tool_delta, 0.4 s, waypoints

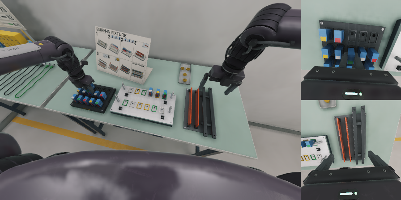R 302 402 317, 0 100 0, 97 0 -23, 110. L -376 528 409, 0 100 0, 97 0 -23, 19. Base. Camera 604, 0 84 54, 100 0 0

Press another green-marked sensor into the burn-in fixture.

R500500500 L503514419500500500481 B500500500
